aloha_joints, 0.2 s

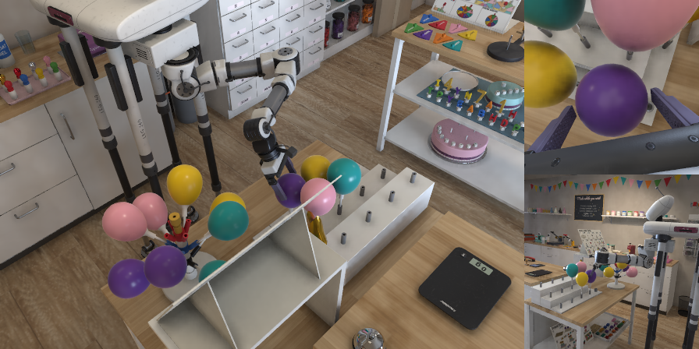R joints -52 95 90 124 111 89 85, 718 -41 979, 39 15 -91, 37 -93 1, 110. Torso joints 686. Base. Camera 1327 -838 2004, -48 53 -70, 77 63 -5
[-0.902, 1.650, 1.567, 2.171, 1.932, 1.556, 1.476, 1.00, 0.686, 0.000, 0.000, 0.000]

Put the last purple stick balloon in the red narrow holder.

[-0.900, 1.621, 1.604, 2.152, 1.978, 1.535, 1.487, 1.00, 0.688, 0.000, 0.000, 0.000]
